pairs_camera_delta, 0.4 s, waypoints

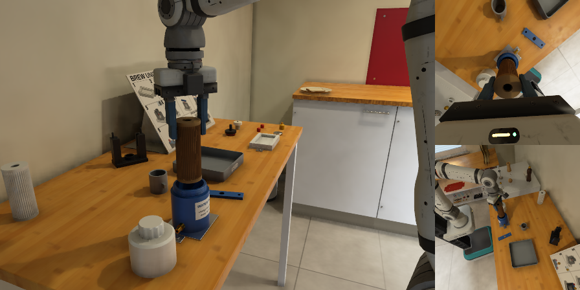R -59 -29 622, 0 94 33, 88 -16 45, 51. Camera 395, 0 -94 -33

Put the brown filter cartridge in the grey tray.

position x=+15 y=-38 z=+141 rotation rx=+0.2 ry=+8.8 rz=+3.1 grip=-10
